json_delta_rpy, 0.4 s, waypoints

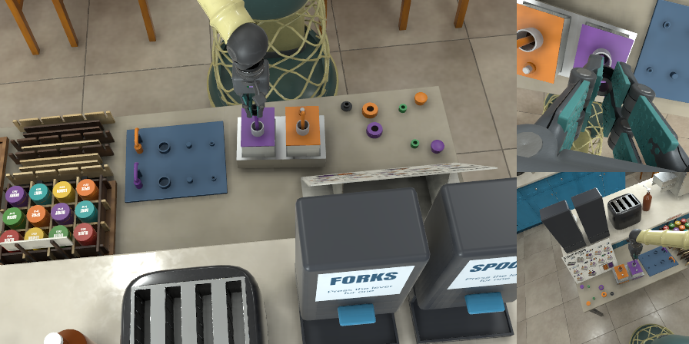R 719 -53 1052, 1 0 -100, -6 -100 0, 12. Camera 1534 -12 2289, -46 -3 -89, 5 100 -5

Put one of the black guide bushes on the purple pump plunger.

{"arm": {"position": {"x": -11.2, "y": 0.4, "z": -22.3}, "rotation": {"roll": 0.0, "pitch": -0.1, "yaw": 0.0}, "grip": 0.07}}
